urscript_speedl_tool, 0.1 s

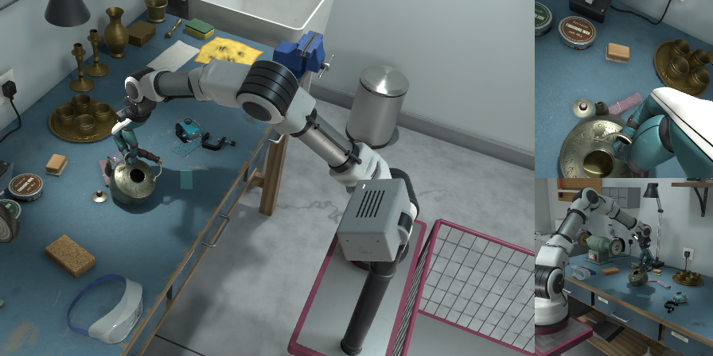R -219 1125 1209, 29 91 -30, -73 41 55, 0, tips 16 45 122, 21 51 126, 7 47 124, -12 48 120. Camera 1242, 9 69 72, 99 -12 0

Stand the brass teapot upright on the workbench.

speedl(in_tool([0.059, -0.024, 0.009, 0.03, -0.70, 0.28]), a=5)
rq_move(255)
set_thumb([0.000, 0.000, 0.000])
set_index([0.000, 0.000, 0.000])
set_middle([0.000, 0.000, 0.000])
set_ring([0.000, 0.000, 0.000])
